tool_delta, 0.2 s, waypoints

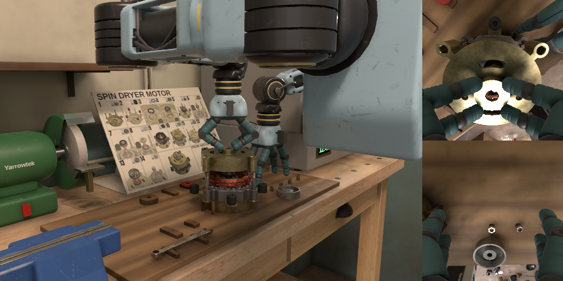R 144 264 948, 0 100 2, 68 -1 73, 112, tips 19 -66 131, 19 66 131, -19 66 131, -19 -66 131. L 37 182 836, 0 100 0, 100 0 5, 19, tips 18 17 108, 19 -18 109, -19 -18 108, -19 17 108. Base. Camera 318, 0 18 98, 100 0 0

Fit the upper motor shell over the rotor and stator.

R500499499t500500500i500500500m500500500r500501501 L500499500500499501486t500493495i500513490m500512492r500490493 B500500500
